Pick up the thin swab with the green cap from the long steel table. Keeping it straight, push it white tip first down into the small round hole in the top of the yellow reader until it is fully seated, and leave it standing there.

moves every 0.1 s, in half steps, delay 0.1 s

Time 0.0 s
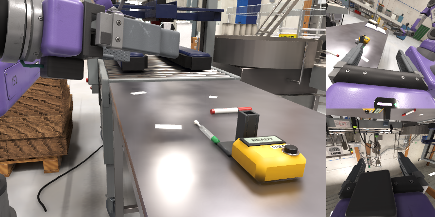C517 R495509338580517558440516578094e442424296 L474502466541507409411480458094e416434498

hold
R506506515498498504500
R516516537495496507491
R527526560493494511500
R535536577489492513480
R538544584488490516500
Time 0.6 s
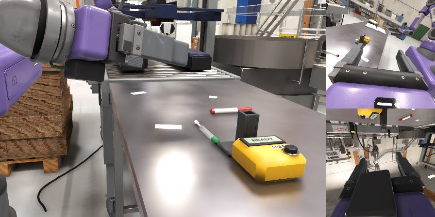C517 R501514350575526560435515574074e449426299 L474502466541507409411480458094e416434498

R538546584488490516488
R536550583488490516500
R535552581487490517490
R536554579487490517500
R535556577488490519495
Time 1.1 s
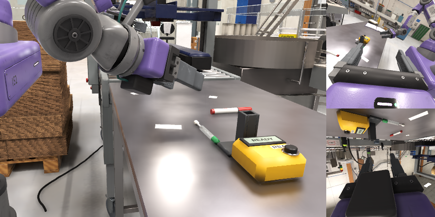C517 R512528373564544564426512566052e465433310 L474502466541507409411480458094e416434498

R533558578488490519500
R532560576487490517500
R533564574485488518500
R532566572486488520500
R526560561488490519500
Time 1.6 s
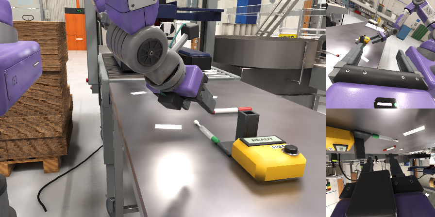C517 R522545393547561563417505556046e479443326 L474502466541507409411480458094e416434498

R520550548488490516500
R516536532489492513500
R509524520492494509500
R506514510496498505500
hold
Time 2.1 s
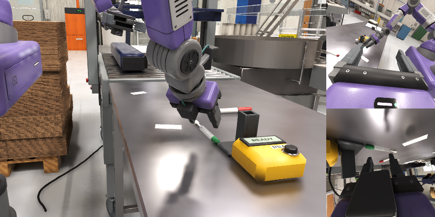C517 R526555402536571561414500551046e483450332 L474502466541507409411480458094e416434498

hold
R500502500
R503512510
R509522520500498500500
R514528524
R515530526e511538512
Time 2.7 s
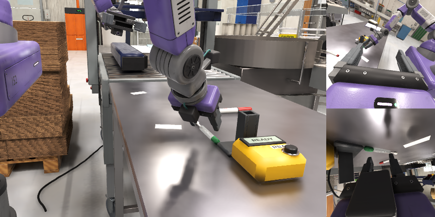C517 R527558405536571561413500550046e485454335 L474502466541507409411480458094e416434498

R510524522e509530511
R508518514e506520510
R506510510e504512511
R504508507e503510510
R502504503e502508503
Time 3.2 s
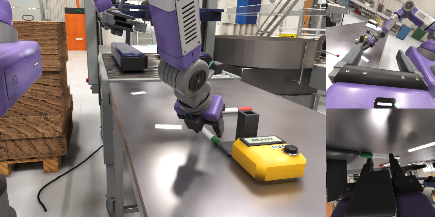C517 R530563409535571561413500550046e487460338 L474502466541507409411480458094e416434498

Re500500500
R502500499
R500500500500500500460
R500500500501500502460
R500500500500500500460
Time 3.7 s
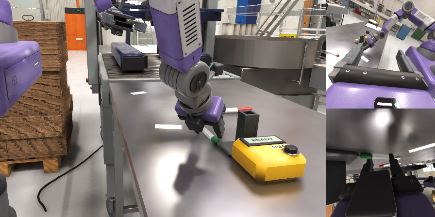C517 R530564410535571561413500550046e487461337 L474502466541507409411480458094e416434498

R500500500500500500500
R500500500500500500460
R502502499500500500490
R500500500500500500493
R500500500500500500494
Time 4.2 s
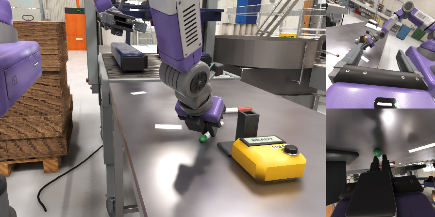C517 R530564409535571561413500550011e487461337 L474502466541507409411480458094e416434498

R500498500500500500494
R500482500500500500481
R500462500
R500436500
R502420499498496497500
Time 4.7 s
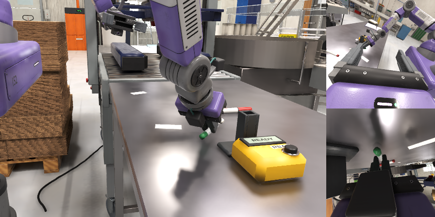C517 R530558409535571561413500550011e485454336 L474502466541507409411480458094e416434498

R502422496494490490500
R502434495490484483500
R502450496490484483500
R504466495492486486500
R502484499
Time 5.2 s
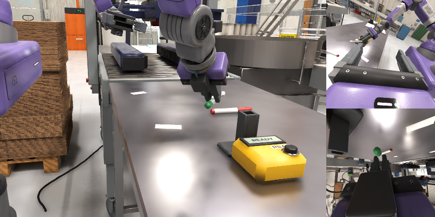C517 R531540408537571560409513540011e480440336 L474502466541507409411480458094e416434498

R502496499499498498500
R500500500
hold
R502496499499500498500
R507478492492498491500
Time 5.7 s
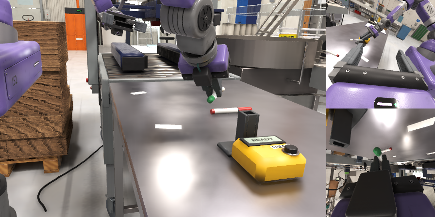C517 R531539408537571560409516538011e480439336 L474502466541507409411480458094e416434498

R514456480486494483500
R523438464480492477500
R532432447478492473500
R541438435475490473500
R544452431474490474500
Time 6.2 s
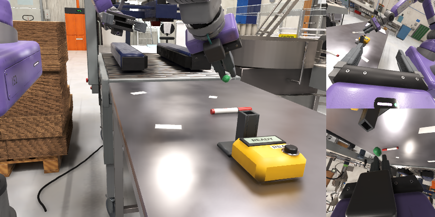C517 R538523396548572550413541525011e470424338 L474502466541507409411480458094e416434498

R539472443475492475500
R527488459472488475500
R516494479465472471500e489484541
R506496494459454468500
R501500497452440465500
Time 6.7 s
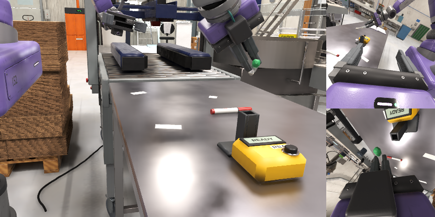C517 R544519387557572540425565489011e467419346 L474502466541507409411480458094e416434498

R500502500448432461500
R500502500444430458500
R498500501444428458500
R498500501444428458500
R500500500444428458500e496500537
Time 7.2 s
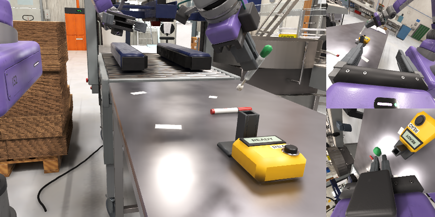C517 R544519387557572540483558421011e465417358 L474502466541507409411480458094e416434498

R501500502444428458500
R503500501445430460500
R500502500450438464500
R500500500460450470500
R500500500472466479500
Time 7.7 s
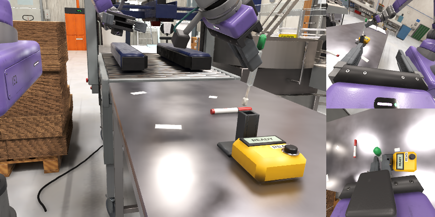C517 R544519387557572540549510413011e464418367 L474502466541507409411480458094e417434498

R500500500483478487500
R499500498492488493500
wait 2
R501500502
R501502502
R501506502
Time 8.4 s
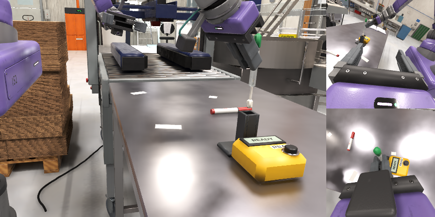C517 R544519387557572540558499418011e464419369 L474502466541507409411480458094e417434498

R503512501
R503518501501502502500
R500522500
R500528500500500500500
R499534498
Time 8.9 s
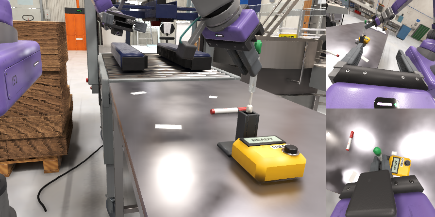C517 R544523387557572540557500418011e466422371 L474502466541507409411480458094e417434498

R500540500
R500542500
R500542500
R502538499
R500532500
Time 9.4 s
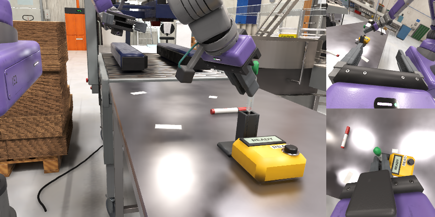C517 R544534387557572540558500418011e471431375 L474502466541507409411480458094e417434498

R500526500
R500520500
R500514500
R499510498
hold
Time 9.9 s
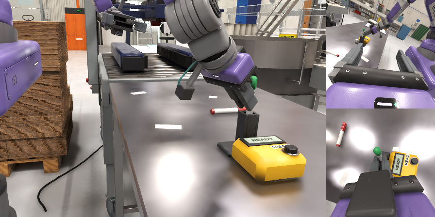C517 R545540387557571540558500418011e473435377 L474502466541507409411480458094e417434498

hold
R500506500499500503529
hold
hold
hold
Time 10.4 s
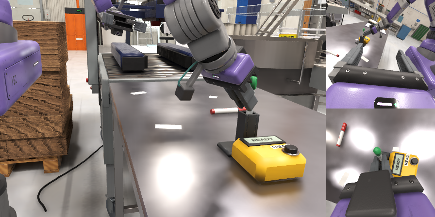C517 R545540387557571541558500418011e473435377 L474502466541507409411480458094e417434498

hold
R500500500
R497498499500500500505
R492488493
R483472487500500500513
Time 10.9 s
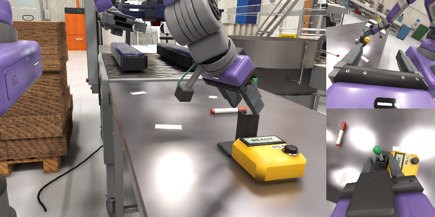C517 R544540387557572540558500418045e473434377 L474502466541507409411480458094e417434498

R472454479
R465438474500500500511
R462430473e457432460
R465428474500500500510e453432453
R467426475
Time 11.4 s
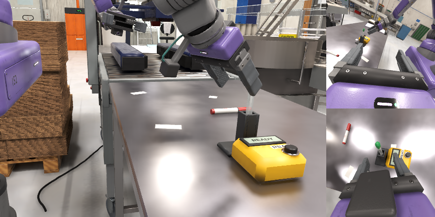C517 R535525381557572540557500418075e463418368 L474502466541507409411480458094e416434498

R472428479500500500505
R477438483
R483452487
R491474492
R497492499
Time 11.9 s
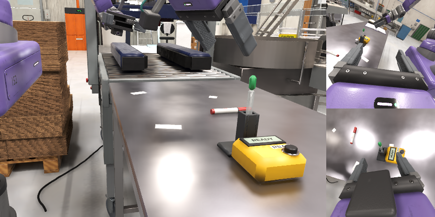C517 R529508376557572540557500418084e451406358 L474502466541507409411480458094e416434498

hold
hold
hold
hold
hold
